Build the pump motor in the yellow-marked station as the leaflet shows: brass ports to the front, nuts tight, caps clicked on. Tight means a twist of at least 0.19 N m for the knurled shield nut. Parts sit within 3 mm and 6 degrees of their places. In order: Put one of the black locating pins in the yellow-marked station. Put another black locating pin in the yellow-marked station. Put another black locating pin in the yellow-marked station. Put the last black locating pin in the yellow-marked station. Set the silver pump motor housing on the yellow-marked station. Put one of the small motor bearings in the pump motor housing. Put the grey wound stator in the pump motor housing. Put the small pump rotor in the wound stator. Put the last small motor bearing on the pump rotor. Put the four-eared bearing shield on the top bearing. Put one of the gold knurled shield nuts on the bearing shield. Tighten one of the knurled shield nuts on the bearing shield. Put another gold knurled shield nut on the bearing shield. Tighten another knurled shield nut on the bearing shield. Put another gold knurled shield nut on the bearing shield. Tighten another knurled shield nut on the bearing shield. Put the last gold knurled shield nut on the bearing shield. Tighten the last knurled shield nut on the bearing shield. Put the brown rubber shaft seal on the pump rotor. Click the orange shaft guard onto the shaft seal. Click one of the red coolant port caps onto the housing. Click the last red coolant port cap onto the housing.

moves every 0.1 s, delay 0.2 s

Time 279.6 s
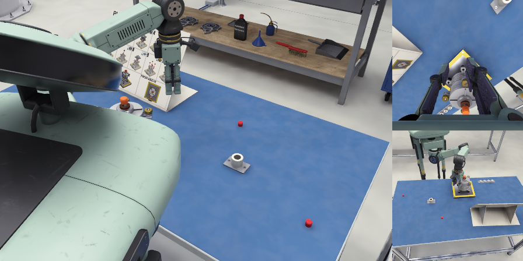C538 R483650499500600500518500402034e415615446

R548522517501491499500
R547523516501491500500
R547525516501491500500
R548528517501491500503
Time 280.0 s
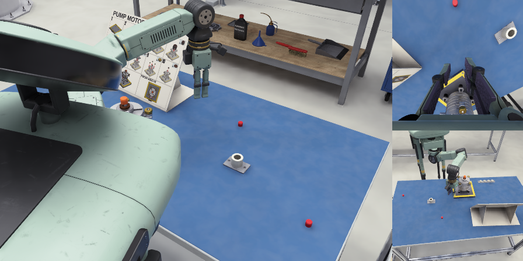C538 R503659506500600499530499405029e432618454

R545530516501491499503
R543533515501492499503
R538536513501493499495
R532537511501494500500
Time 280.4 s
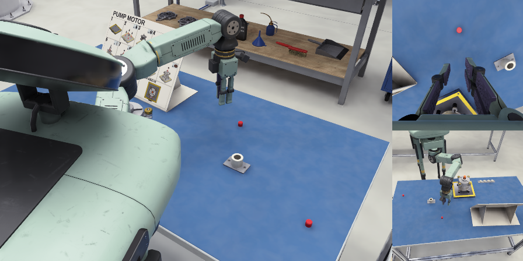C538 R522669512500600499542499409032e451624460

R520531507501496500500
R510524504
R502513502501499499500
hold
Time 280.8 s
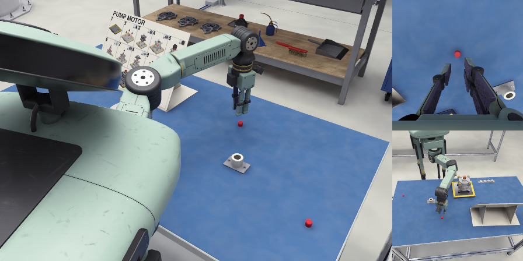C538 R536684516499600499550500413027e465632462

hold
hold
hold
hold
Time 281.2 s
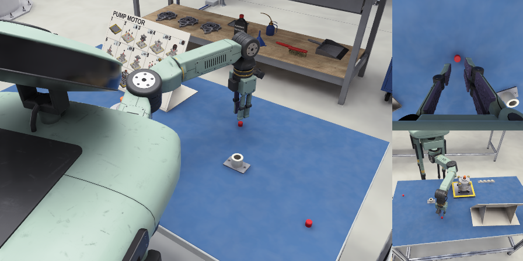C538 R536687517500600500551500414027e465634462

hold
hold
R499500501
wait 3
R501505499
R501512499
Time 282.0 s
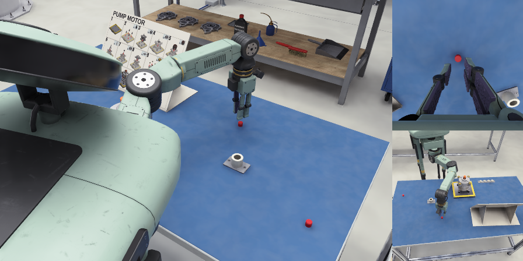C538 R536687517500600500551500414027e465634462

R501520500
R501524500
R501522500
R500515500
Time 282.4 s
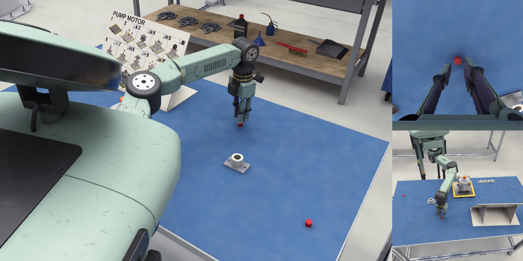C538 R536692517500600500551500414027e464636463

R500507500
hold
hold
R500500500500500500481
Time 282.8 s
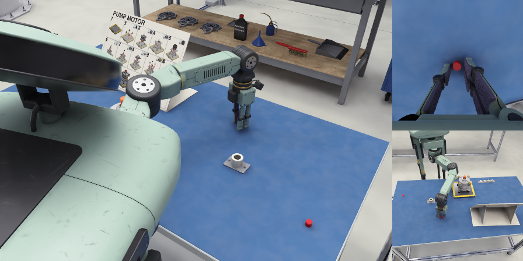C538 R537698517500600500551500414027e464639464

hold
hold
hold
hold
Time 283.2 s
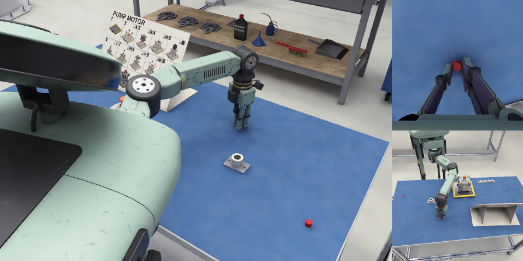C538 R537698517500600500551500414017e464639464

hold
hold
hold
R499492500
R498481498
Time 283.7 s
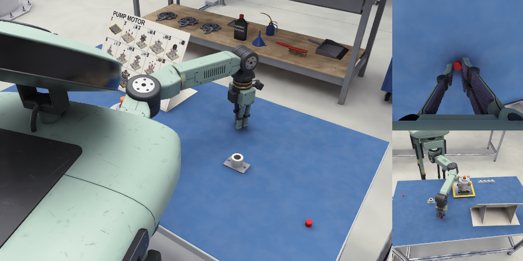C538 R537698517500600500551500414016e464639464

R492467491
R486460483500499500500
R477459476
R471462471499498500500
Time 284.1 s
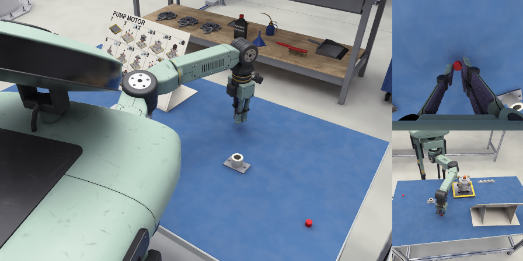C538 R535689515500600501551500414016e462635463

R466467467499497500500
R462471466499497501500
R460475466498498501500e454487487
R458477467498498501500e454496488
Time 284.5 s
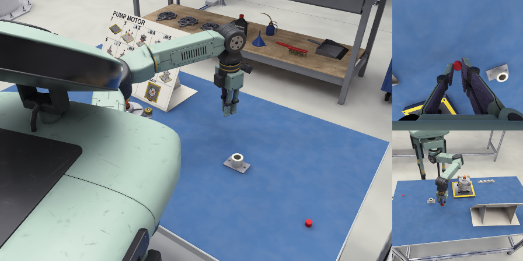C538 R522674502501600502554501416016e445624460

R455479469498497500500e452497485
R452481470499497500500
R451483473499497501500
R450484475499497501500
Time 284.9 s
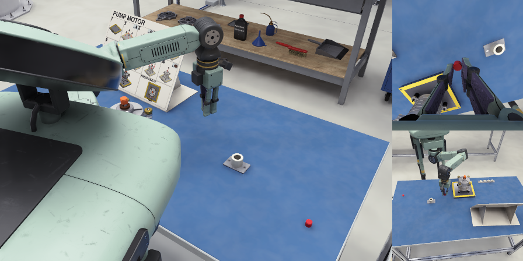C538 R502663488501600501557501418016e421619451

R448486477499497500500
R445487479499497500500
R445489483498497501500
R444490486498497501500
